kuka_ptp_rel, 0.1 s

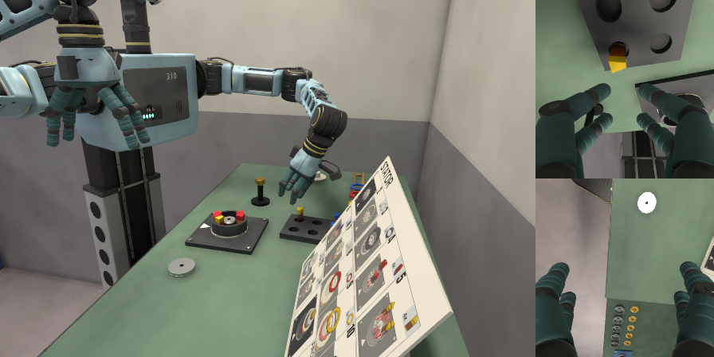R joints 110 78 -76 123 113 -115 23, 341 -304 321, 0 0 -100, 88 47 0, 112, tips 19 -66 131, 19 66 131, -19 66 131, -19 -66 131. L joints 87 33 -98 83 108 -94 144, 440 139 94, -41 -4 -91, 9 -100 0, 28, tips 19 22 131, 19 -22 131, -19 -22 131, -19 22 131. Torso joints 730. Base. Camera 867 -594 451, -53 77 -35, 82 57 0

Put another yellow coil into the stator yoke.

L: PTP_REL {A1 -0.30, A2 0.21, A3 0.07, A4 -0.14, A5 -0.01, A6 0.35, A7 0.62}
L: GRIP(28.0)
